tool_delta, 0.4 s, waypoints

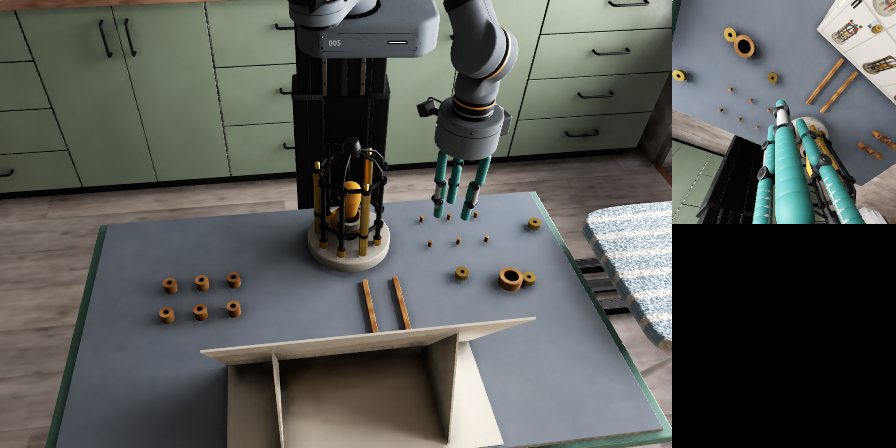R 211 683 766, -1 100 1, -12 0 -99, 39. Base. Camera 863, 0 69 72, 100 -1 0

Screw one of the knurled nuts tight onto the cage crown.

R542513584499501488500
